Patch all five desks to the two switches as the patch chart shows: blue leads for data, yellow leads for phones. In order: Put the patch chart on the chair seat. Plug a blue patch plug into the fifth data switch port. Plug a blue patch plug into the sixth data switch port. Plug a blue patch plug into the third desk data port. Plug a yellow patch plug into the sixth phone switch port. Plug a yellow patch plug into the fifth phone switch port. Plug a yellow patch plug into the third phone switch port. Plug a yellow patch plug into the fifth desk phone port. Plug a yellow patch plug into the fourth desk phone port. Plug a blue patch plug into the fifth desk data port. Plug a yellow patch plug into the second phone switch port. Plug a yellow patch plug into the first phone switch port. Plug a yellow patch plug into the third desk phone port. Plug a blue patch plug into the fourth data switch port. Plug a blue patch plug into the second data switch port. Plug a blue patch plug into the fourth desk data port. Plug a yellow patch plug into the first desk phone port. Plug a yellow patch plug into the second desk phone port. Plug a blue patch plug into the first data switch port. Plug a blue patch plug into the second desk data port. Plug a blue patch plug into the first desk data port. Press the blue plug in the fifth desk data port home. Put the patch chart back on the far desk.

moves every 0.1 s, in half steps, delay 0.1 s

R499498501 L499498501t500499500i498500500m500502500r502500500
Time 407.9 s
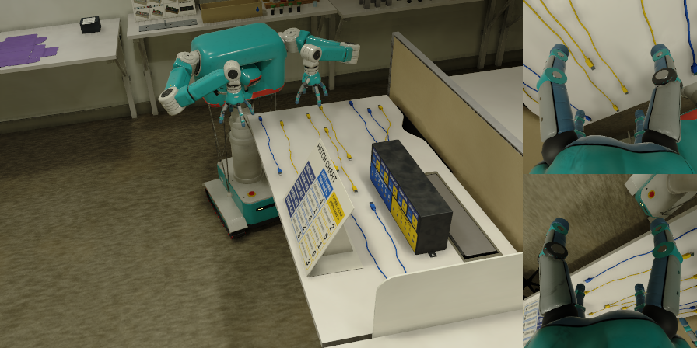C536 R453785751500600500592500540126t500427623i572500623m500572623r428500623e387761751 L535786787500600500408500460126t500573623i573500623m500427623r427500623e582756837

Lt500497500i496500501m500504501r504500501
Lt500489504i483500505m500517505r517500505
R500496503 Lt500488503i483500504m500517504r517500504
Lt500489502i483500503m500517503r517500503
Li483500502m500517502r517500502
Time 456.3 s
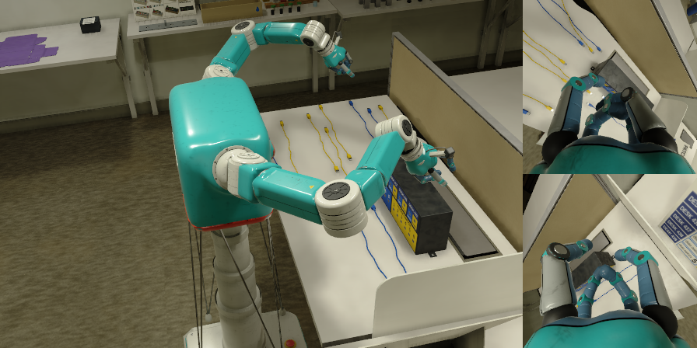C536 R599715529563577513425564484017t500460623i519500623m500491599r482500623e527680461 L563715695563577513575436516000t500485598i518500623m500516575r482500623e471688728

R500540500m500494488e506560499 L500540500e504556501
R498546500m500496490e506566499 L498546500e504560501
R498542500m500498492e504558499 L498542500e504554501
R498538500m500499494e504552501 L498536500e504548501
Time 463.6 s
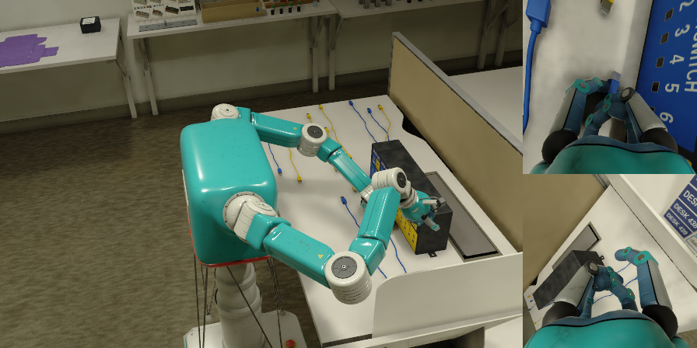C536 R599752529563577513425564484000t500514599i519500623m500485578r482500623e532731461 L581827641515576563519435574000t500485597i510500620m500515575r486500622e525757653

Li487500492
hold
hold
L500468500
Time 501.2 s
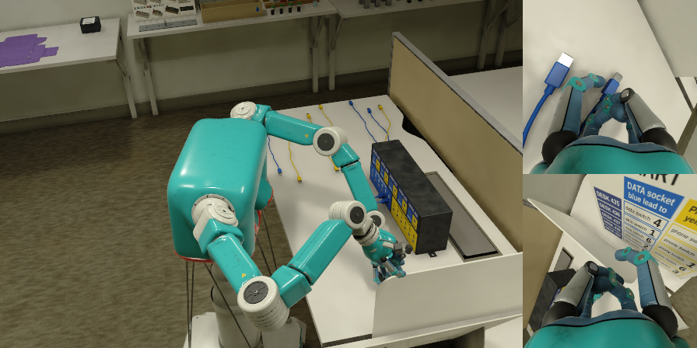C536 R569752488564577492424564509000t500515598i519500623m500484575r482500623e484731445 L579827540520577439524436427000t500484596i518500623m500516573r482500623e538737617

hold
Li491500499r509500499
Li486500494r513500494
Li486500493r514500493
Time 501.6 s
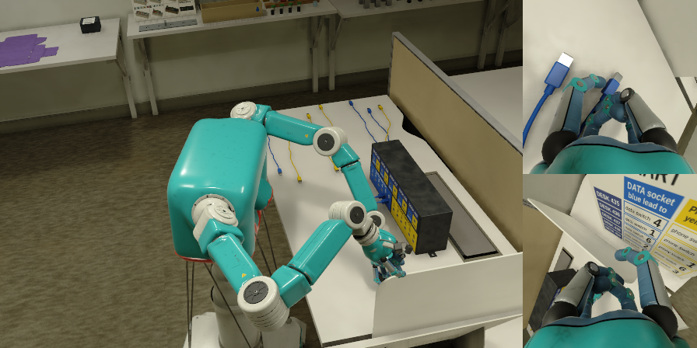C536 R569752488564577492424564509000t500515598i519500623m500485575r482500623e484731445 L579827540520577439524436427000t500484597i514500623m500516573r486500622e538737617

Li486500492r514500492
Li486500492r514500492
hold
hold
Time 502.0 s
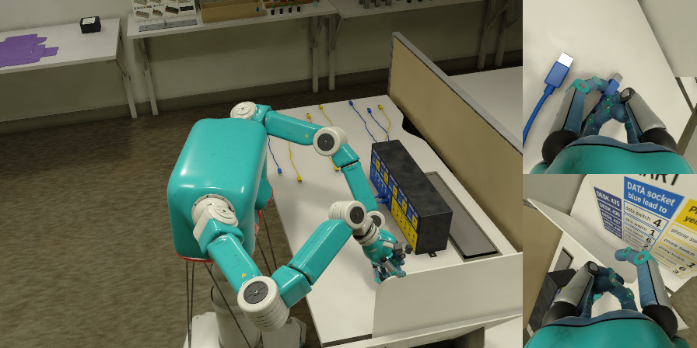C536 R569752488564577492424564509000t500515598i519500623m500484575r482500623e484731445 L579827540520577439524436427000t500484597i512500621m500516572r488500621e538737617

hold
hold
L498468502
L497442510500496500500
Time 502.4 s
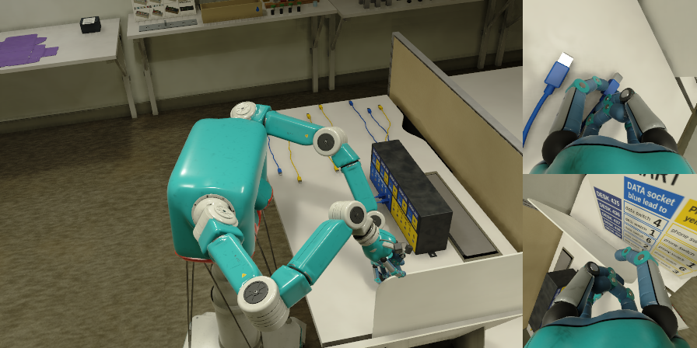C536 R569752488564577492424564509000t500515597i519500623m500485575r482500623e484731445 L579825541520577439524436427000t500484597i512500621m500516573r488500621e538735617

L498432549500480500500
L493440590500464502500e525418575
R498498502 L492450614500454502500e532440611
L489464622502448502500e530470625
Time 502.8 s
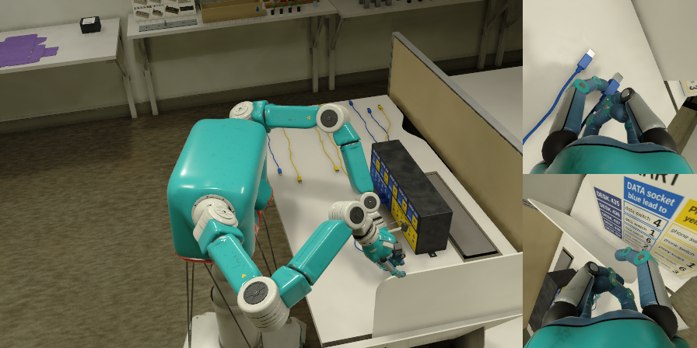C536 R569752488564577492424564509000t500516598i519500623m500484575r482500623e484732446 L579814554531577444538436433000t500484597i512500621m500516572r488500621e541721626

L490466614502446502500e518480611
L491466606502446502500e506480580
L492464598502446502500e497472561
L491466594502446502500e494472547
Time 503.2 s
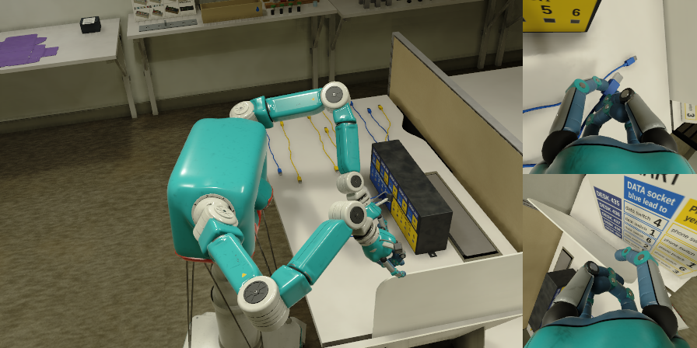C536 R569752488564577492424564509000t500515598i519500623m500484575r482500623e484731445 L578807579549578462562437452000t500484596i512500621m500516573r488500621e545715649

L492468596502444502500e491472543
L490466598502444502500e489470542
L492466602502444502500e487470544
L495468607502446500500e486474548
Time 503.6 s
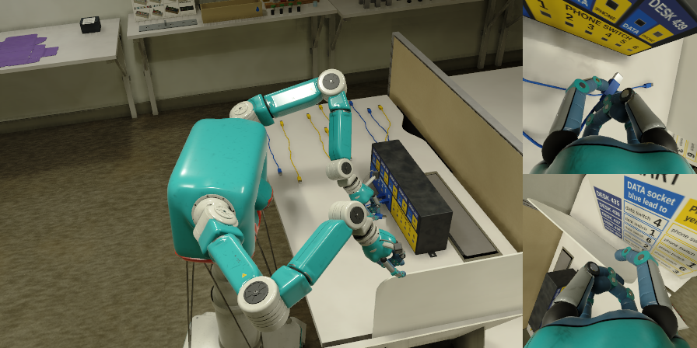C536 R569752488564577492424564509000t500515598i519500623m500485575r482500623e484732446 L576800600559579485577439481000t500484597i512500621m500516572r488500621e544709660

L496476615502450500500e483480559
L499484619500456502500e478484567
L511496605500468502500e480494565
L526504581500478502500e486502548
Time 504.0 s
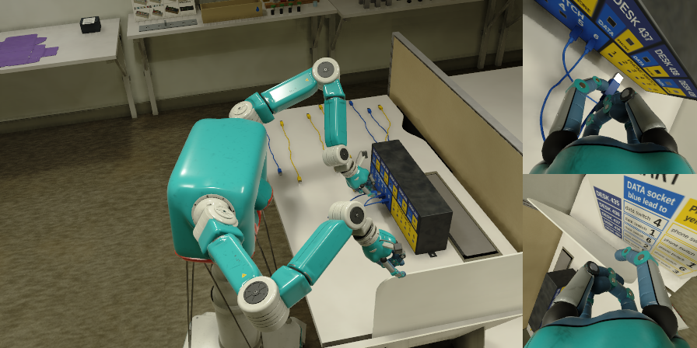C536 R569752488564577492424564509000t500515598i519500623m500484575r482500623e484732445 L576796626560580507579439509000t500484597i512500621m500516572r488500621e540704673

L534508548500488500500
L535508520502496500500
L523504505
hold
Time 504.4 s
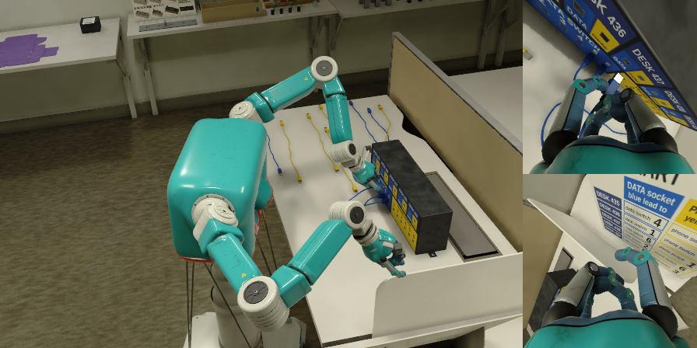C536 R569752488564577492424564509000t500515597i519500623m500485575r482500623e484731445 L583799635559580512578440514000t500484597i512500621m500516572r488500621e538706680

hold
hold
hold
hold
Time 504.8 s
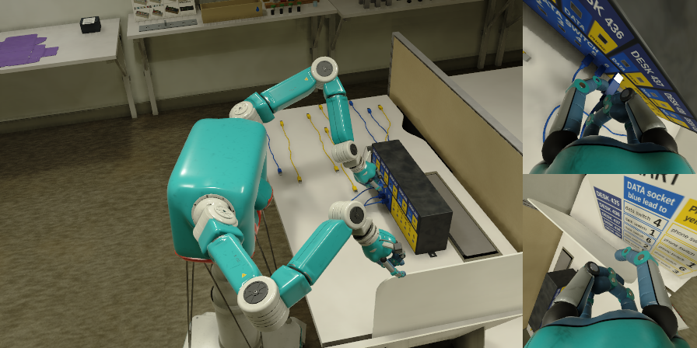C536 R569752488564577492424564509000t500516598i519500623m500484575r482500623e484731445 L583799635559580512578440514000t500484597i512500621m500516572r488500621e538706679

L509496505502500498500
L517496510503502496500
L517498510
L513498506502500498500
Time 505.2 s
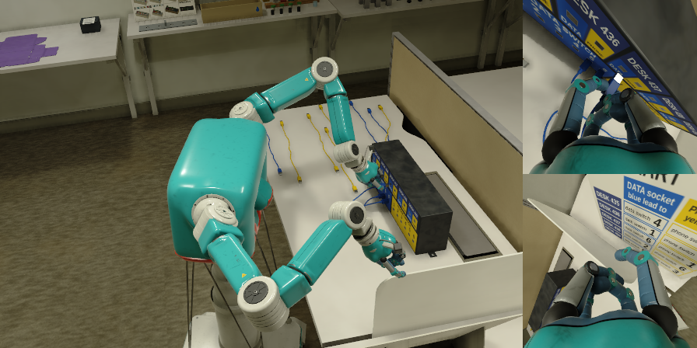C536 R569752488564577492424564509000t500515598i519500623m500484575r482500623e484731445 L586799636561579513578438513000t500484596i512500621m500516572r488500621e538706679

L511496505
L508494503
L506494503
L506496501
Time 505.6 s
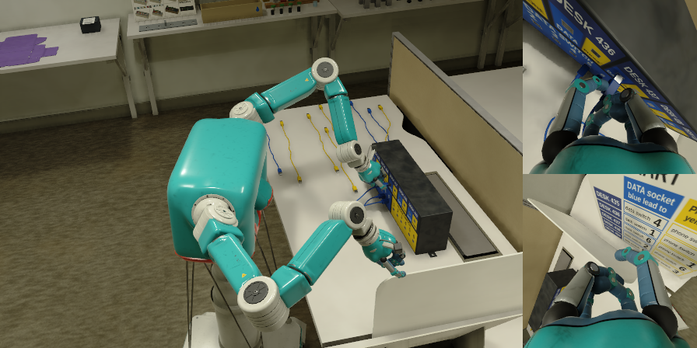C536 R569752488564577492424564509000t500516598i519500623m500485575r482500623e484731445 L588799637561578513577438512000t500484597i512500621m500516572r488500621e539707680

L504496501
hold
hold
L504496503
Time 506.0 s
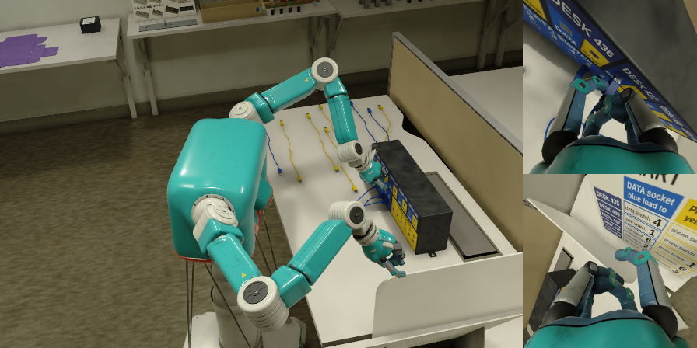C536 R569752488564577492424564509000t500515598i519500623m500484575r482500623e484731445 L589799637561578513577438513000t500484597i512500621m500516572r488500621e539707680

L508496503
L510498503
L510498503e501496494
L513496504500500500500
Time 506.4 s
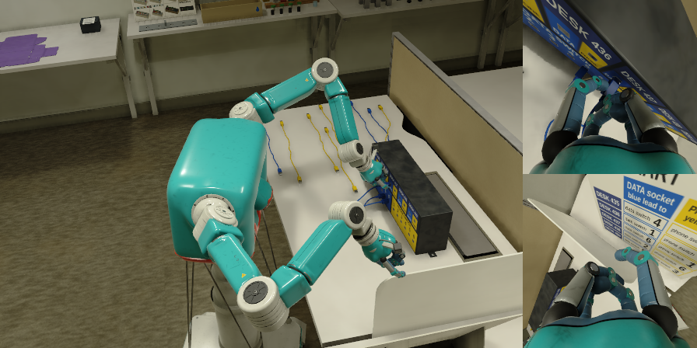C536 R569752488564577492424564509000t500515597i519500623m500485575r482500623e484731445 L590799637561578513577438512000t500484597i512500621m500516572r489500621e539707680

L515496504
L517498504
L519500504
L515498504
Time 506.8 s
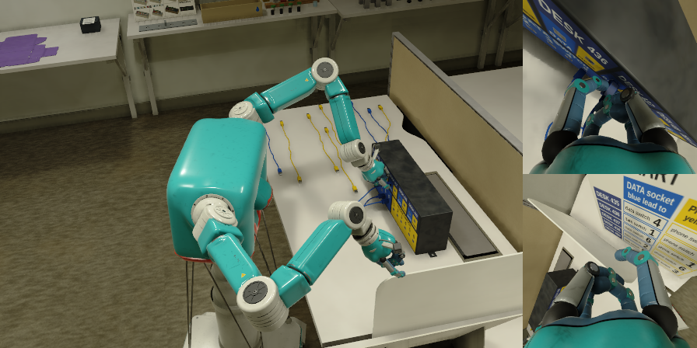C536 R569752488564577492424564509000t500516598i519500623m500484575r482500623e484731445 L591799638561579513578438512000t500484597i512500621m500516572r489500620e539707679

hold
L506496503
L498496502
L498496502
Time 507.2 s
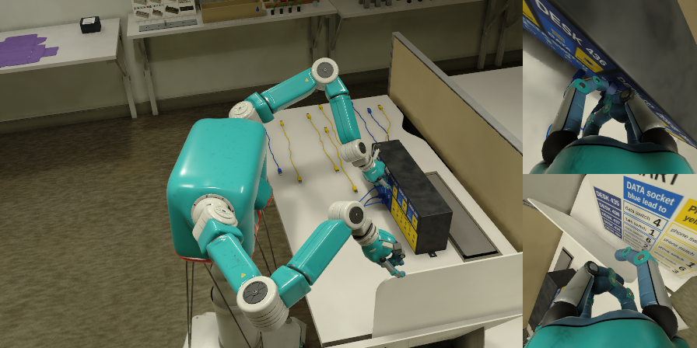C536 R569752488564577492424564509000t500515598i519500623m500484575r482500623e484731445 L592799638561578513578438512000t500484596i511500621m500516572r488500620e539707679

hold
hold
L500496502i507500499r493500499
hold
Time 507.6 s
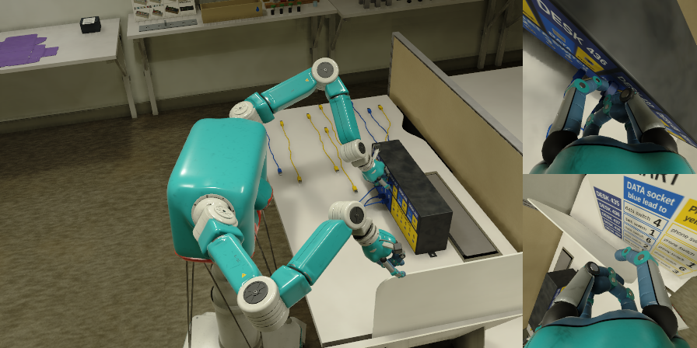C536 R569752488564577492424564509000t500516598i519500623m500484575r482500623e484731445 L592799638561578513577438512000t500483597i512500621m500516572r488500621e539707679

Li507500499r493500499
Li508500500r492500500
Li503500502r497500502
Li500500502r501500502
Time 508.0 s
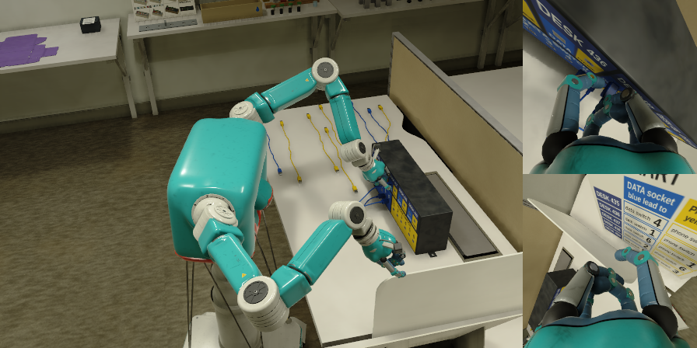C536 R569752488564577492424564509000t500516598i519500623m500484574r482500623e484731445 L592799638561578513577438512000t500484597i520500620m500516572r480500620e539707679

Li497500502r504500502
Li498500502r502500502
hold
Lr500500501
